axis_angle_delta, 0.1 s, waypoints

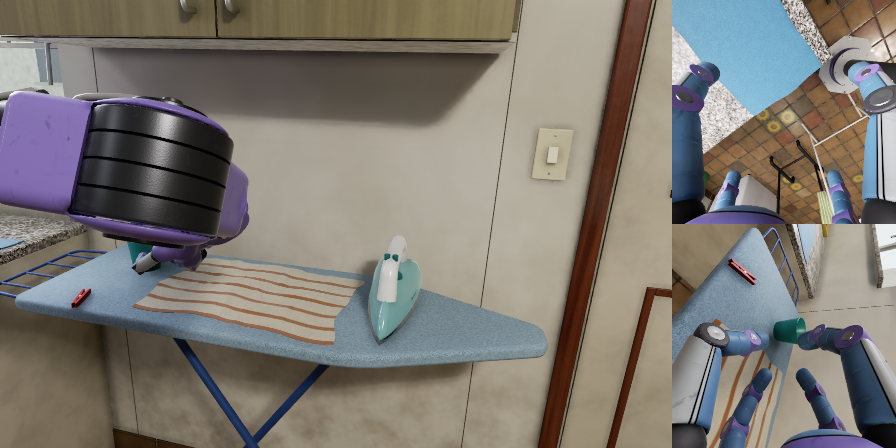R 566 -341 1019, 55 71 -43, 81 -33 49, 56, tips 0 -39 178, 37 0 177, 0 37 177, -37 0 177. L 444 405 1199, 0 0 -100, 0 -100 0, 195, tips 0 110 179, 110 0 179, 0 -110 179, -110 0 179. Camera -268 -806 1345, 95 11 -30, 13 -99 3

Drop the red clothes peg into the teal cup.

right position: 0.5 2.2 -0.1; rotation: 0.61 0.05 -0.79 8.8; gripper: 6.1; thumb: 0.0 -0.2 0.1; index: 0.4 0.0 0.1; middle: 0.0 0.4 0.1; ring: -0.4 0.0 0.1
left position: 0.0 0.0 0.0
